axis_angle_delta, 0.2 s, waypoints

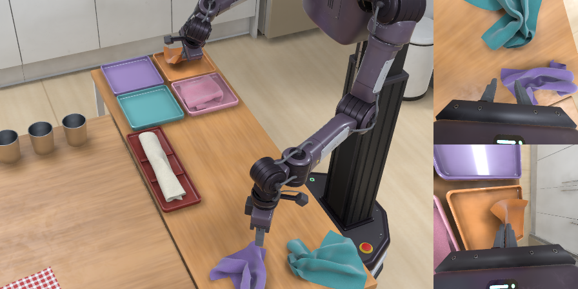R 350 -450 57, -1 -58 -82, -4 -81 58, 2. L 487 380 70, 1 0 -100, 62 79 1, 38. Base. Camera 1067 1300 1339, -33 -67 -67, -91 42 3

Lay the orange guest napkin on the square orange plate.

right position: 0.1 1.4 -1.0; rotation: -1.00 0.06 0.00 1.0; gripper: 0.2
left position: 0.0 0.0 0.0; rotation: -1.00 0.00 -0.02 0.1
base: 0.0 0.0 0.0
